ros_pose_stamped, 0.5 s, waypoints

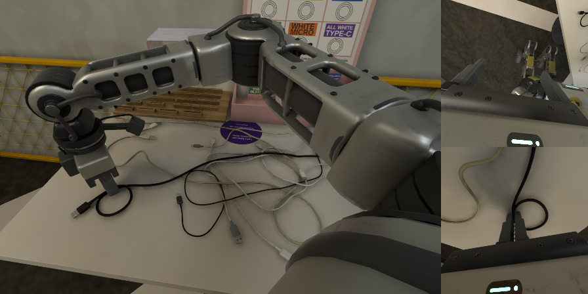R 452 -52 12, 0 0 -100, -100 6 0, 4. L 233 330 412, 0 0 -100, 0 -100 0, 110. Base. Head -40 42. Camera 104 -54 363, 57 -48 -67, -64 -77 0
right_pose: {position: {x: 0.4520, y: -0.0522, z: 0.0121}, orientation: {x: 0.685, y: -0.729, z: -0.002, w: 0.002}}
right_gripper: {position: 0.0042}
left_pose: {position: {x: 0.2334, y: 0.3298, z: 0.4120}, orientation: {x: 1.000, y: 0.001, z: 0.001, w: 0.001}}
left_gripper: {position: 0.1100}
base: {forward: 0.0000, left: 0.0000, turn_left: 0.000}
head: {pan: -0.696, tilt: 0.733}

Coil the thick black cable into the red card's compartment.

right_pose: {position: {x: 0.5183, y: 0.0708, z: 0.0186}, orientation: {x: 0.859, y: -0.512, z: 0.008, w: -0.018}}
right_gripper: {position: 0.0000}
left_pose: {position: {x: 0.2335, y: 0.3298, z: 0.4121}, orientation: {x: 1.000, y: 0.001, z: 0.001, w: 0.001}}
